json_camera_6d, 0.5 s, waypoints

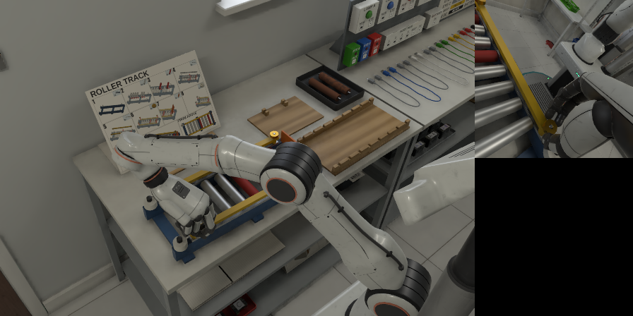R -121 190 1229, 0 72 70, 92 27 -27, 22, tips 19 43 176, 34 88 177, 8 85 176, -15 60 82, -31 57 75. Base. Camera 1106, 0 -72 -70
{"arm": {"position": [-0.121, 0.190, 1.229], "rotation": [0.382, -0.642, 0.665, 0.924, 0.269, -0.272], "gripper": 0.022, "thumb": [0.019, 0.043, 0.176], "index": [0.034, 0.088, 0.177], "middle": [0.008, 0.085, 0.176], "ring": [-0.015, 0.060, 0.082], "little": [-0.031, 0.057, 0.075]}, "base": [0.000, 0.000, 0.000]}

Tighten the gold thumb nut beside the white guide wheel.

{"arm": {"position": [-0.121, 0.191, 1.229], "rotation": [0.100, -0.694, 0.713, 0.995, 0.069, -0.072], "gripper": 0.003, "thumb": [0.024, 0.074, 0.167], "index": [0.031, 0.077, 0.174], "middle": [0.008, 0.074, 0.172], "ring": [-0.014, 0.059, 0.084], "little": [-0.029, 0.057, 0.076]}, "base": [0.000, 0.000, 0.000]}
